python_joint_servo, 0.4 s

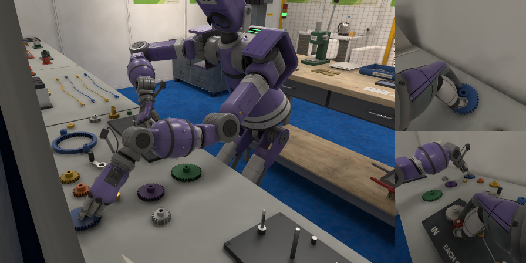R joints 109 52 -103 122 -117 27 -118, 421 -6 41, -28 49 -82, 87 49 0, 14, tips 15 26 124, 15 65 125, 7 44 64, -10 42 56. L joints 80 12 -12 52 -1 -56 72, 780 260 34, 47 -34 -81, -58 -81 0, 18, tips 15 -24 124, 15 -69 125, 6 -44 74, -10 -41 66. Torso joints 403. Camera 898 915 539, -53 -74 -42, -82 58 1
right.servo_j([1.897, 0.907, -1.801, 2.126, -2.036, 0.476, -2.063])
right.gripper.move(0.014)
right.move_thumb(0.015, 0.026, 0.124)
right.move_index(0.015, 0.065, 0.125)
right.move_middle(0.007, 0.044, 0.064)
right.move_ring(-0.010, 0.042, 0.056)
left.servo_j([1.399, 0.201, -0.203, 0.914, -0.012, -0.975, 1.256])
left.gripper.move(0.018)
left.move_thumb(0.015, -0.024, 0.124)
left.move_index(0.015, -0.069, 0.125)
left.move_middle(0.006, -0.044, 0.074)
left.move_ring(-0.010, -0.041, 0.066)
torso.move(0.403)

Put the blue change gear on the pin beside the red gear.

right.servo_j([1.896, 0.907, -1.802, 2.125, -2.035, 0.474, -2.065])
right.gripper.move(0.022)
right.move_thumb(0.015, 0.020, 0.124)
right.move_index(0.015, 0.074, 0.125)
right.move_middle(0.007, 0.043, 0.072)
right.move_ring(-0.010, 0.041, 0.064)
left.servo_j([1.412, 0.191, -0.207, 0.868, -0.025, -0.943, 1.267])
left.gripper.move(0.009)
left.move_thumb(0.015, -0.030, 0.124)
left.move_index(0.015, -0.062, 0.125)
